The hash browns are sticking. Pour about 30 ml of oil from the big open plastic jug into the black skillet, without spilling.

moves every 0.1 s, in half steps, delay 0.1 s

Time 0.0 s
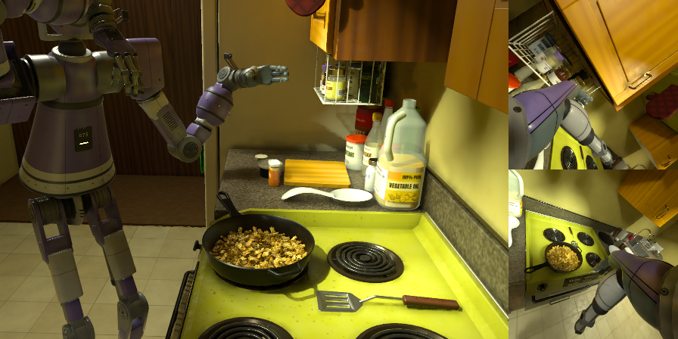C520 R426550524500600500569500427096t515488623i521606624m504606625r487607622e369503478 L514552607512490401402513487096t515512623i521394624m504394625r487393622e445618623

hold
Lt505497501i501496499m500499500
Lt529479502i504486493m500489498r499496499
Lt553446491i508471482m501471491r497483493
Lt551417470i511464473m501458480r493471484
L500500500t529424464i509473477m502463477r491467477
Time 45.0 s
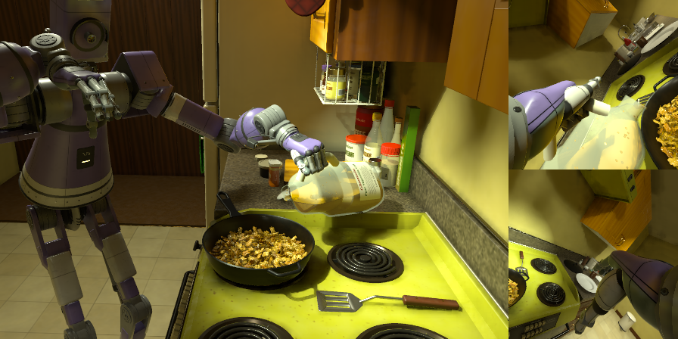C520 R428558467534587464560450437096t515488623i521606624m504606625r487607622e343553453 L544603506544585470458549577000t566405579i521461556m505461553r489464555e486602603

hold
hold
hold
hold
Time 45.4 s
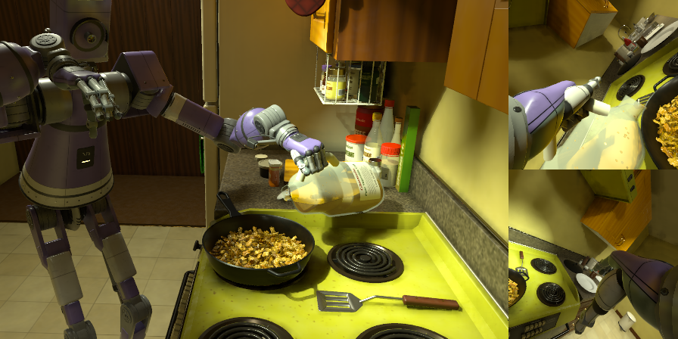C520 R428558467534587464560450437096t515488623i521606624m504606625r487607622e343553453 L544603506544585470458549577000t566405579i521461556m505461553r489464555e486602603

hold
hold
hold
hold
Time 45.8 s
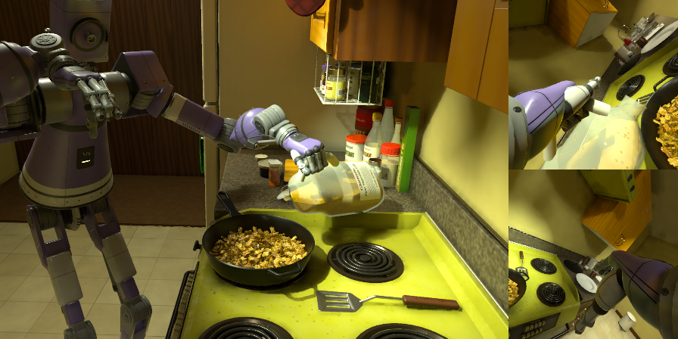C520 R428558467534587464560450437096t515488623i521606624m504606625r487607622e343553453 L544603506544585470458549577000t566405579i521461556m505461553r489464555e486602603

hold
hold
hold
hold
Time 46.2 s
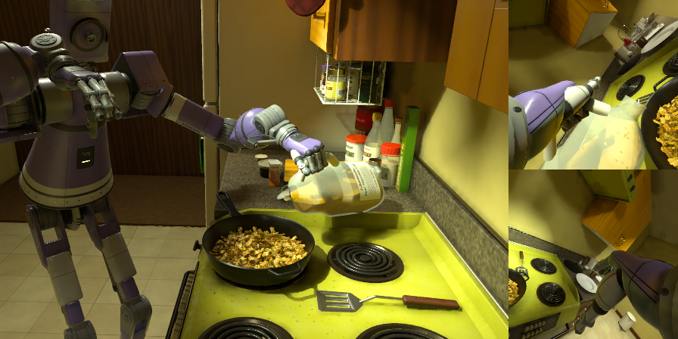C520 R428558467534587464560450437096t515488623i521606624m504606625r487607622e343553453 L544603506544585470458549577000t566405579i521461556m505461553r489464555e486602603

hold
hold
hold
hold
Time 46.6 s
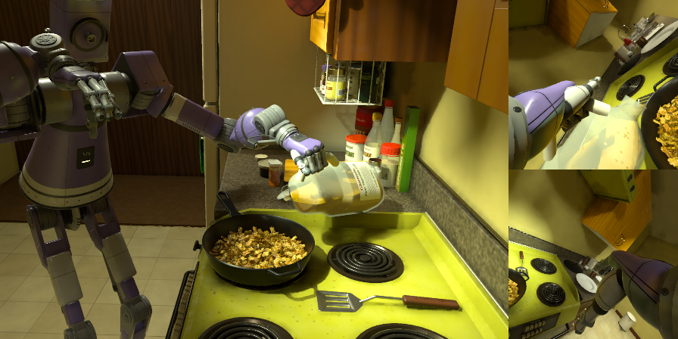C520 R428558467534587464560450437096t515488623i521606624m504606625r487607622e343553453 L544603506544585470458549577000t566405579i521461556m505461553r489464555e486602603

hold
hold
hold
hold
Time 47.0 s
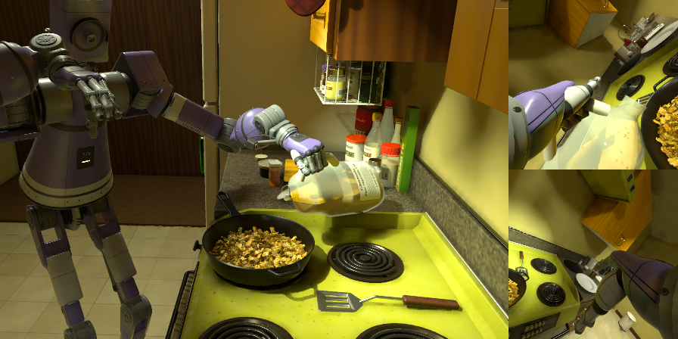C520 R428558467534587464560450437096t515488623i521606624m504606625r487607622e343553453 L544603506544585470458549577000t566405579i521461556m505461553r489464555e486602603

hold
hold
hold
hold
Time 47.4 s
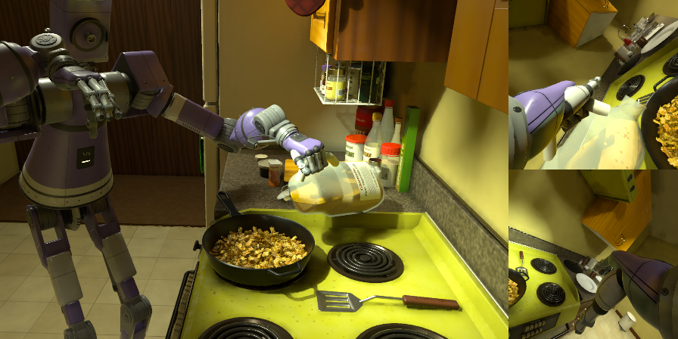C520 R428558467534587464560450437096t515488623i521606624m504606625r487607622e343553453 L544603506544585470458549577000t566405579i521461556m505461553r489464555e486602603

hold
hold
hold
hold
